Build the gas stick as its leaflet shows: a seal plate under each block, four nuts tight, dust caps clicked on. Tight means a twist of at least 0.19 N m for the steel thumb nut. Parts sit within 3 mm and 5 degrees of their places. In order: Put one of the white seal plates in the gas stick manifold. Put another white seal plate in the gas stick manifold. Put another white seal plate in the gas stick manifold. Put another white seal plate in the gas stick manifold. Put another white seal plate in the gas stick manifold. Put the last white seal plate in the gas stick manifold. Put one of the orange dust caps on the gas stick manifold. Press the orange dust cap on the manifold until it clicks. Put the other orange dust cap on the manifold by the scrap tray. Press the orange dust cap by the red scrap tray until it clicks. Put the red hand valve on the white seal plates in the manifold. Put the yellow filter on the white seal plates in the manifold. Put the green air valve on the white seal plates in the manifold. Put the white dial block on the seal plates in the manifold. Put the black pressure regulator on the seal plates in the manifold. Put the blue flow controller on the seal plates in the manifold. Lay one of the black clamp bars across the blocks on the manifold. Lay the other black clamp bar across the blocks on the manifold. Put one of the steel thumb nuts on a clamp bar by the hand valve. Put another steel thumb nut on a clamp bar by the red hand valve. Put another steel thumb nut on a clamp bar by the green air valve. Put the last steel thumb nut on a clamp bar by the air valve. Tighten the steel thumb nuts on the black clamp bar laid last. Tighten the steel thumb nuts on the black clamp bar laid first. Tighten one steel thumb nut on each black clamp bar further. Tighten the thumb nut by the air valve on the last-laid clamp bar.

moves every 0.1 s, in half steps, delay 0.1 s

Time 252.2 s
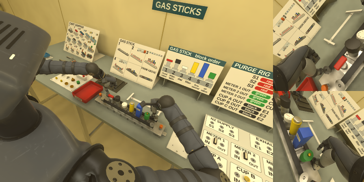C541 R537652376500600500493500600017t518525624i516569625m506544574r490540566l479539560e571616279 L469652420500600500422500437018t509477624i515431626m506457575r490460567l479461559e369601398

L498498500
R500502502t497499500 L500500502t504500501
Rt497499500 Lt504500501
L502500500t503500500
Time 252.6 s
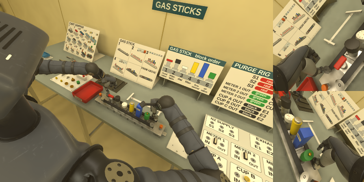C541 R537652376500600500493500600016t516525625i516569625m506544574r490540566l479539560e571616278 L469652421500600500422500437016t514475625i515431626m506457575r490460567l479461559e369601398

Lt503500500
hold
Rt498498500 Lt502501500
Rt498497500
R509500504 L507500496
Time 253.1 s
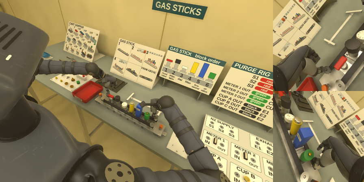C541 R537652376500600500493500600016t515526625i516569625m506544574r490540566l479539560e571616278 L469652421500600500422500437016t515475624i515431626m506457575r490460567l479461559e369601398

R522500512 L521500489
R531500510t497497500 L528500480
R536502496 L522500468
R532502479 L505500464t505503501
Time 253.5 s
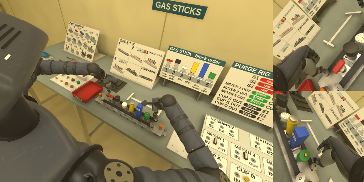C541 R541652378500600500493500600016t517526624i516569625m506544574r490540566l479539560e571615278 L473651419500600500422500437014t513473624i515431626m506457575r490460567l479461559e373602399

R517502465t496495500 L483500467t505505501
R496500464500498500500 L468500480t503507501
R478500470t500493501 L462502497t500508501
R466498486t502496501 L467502517t496508501
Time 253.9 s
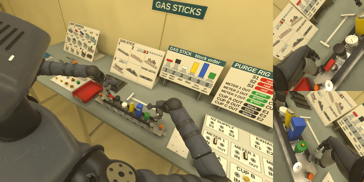C541 R544652372500600500493500600017t511524624i516569625m506544574r490540566l479539560e572614273 L471651413500600500422500437013t521472624i515431626m506457575r490460567l479461559e370602398

R462500505t504498501 L478502532t493506501
R470500522t505502500 L492504539t491503501
R483500535t506506500 L511502538t490496500
R503500538t505509499 L529500524t493491499
